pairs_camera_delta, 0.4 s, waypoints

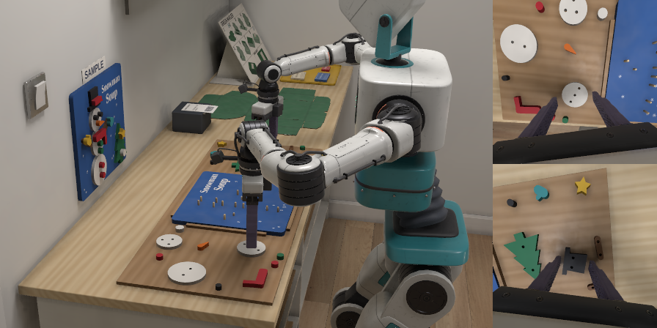R 66 -47 2286, -1 92 40, 49 -35 80, 67. L 12 168 1724, -2 91 40, 1 -40 91, 83. Base. Camera 1701, 1 -92 -40

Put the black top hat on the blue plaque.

R: position x=+0 y=+5 z=+2 rotation rx=+0.0 ry=+0.0 rz=+0.1 grip=-40 | base forward=+0 left=+0 turn_left=+0.0
